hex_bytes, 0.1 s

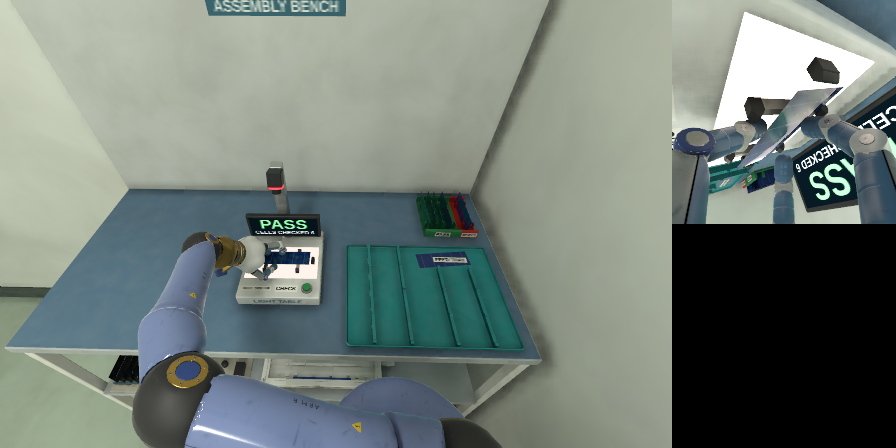R -173 667 523, 39 76 52, 1 -57 82, 36, tips 0 -26 146, 23 13 146, -23 13 146. Base. Head 0 46. Camera 738, 0 72 70, 100 0 0

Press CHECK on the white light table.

7F58267E2800800800C988008397FE7D27E780182E7E6801800800800800800
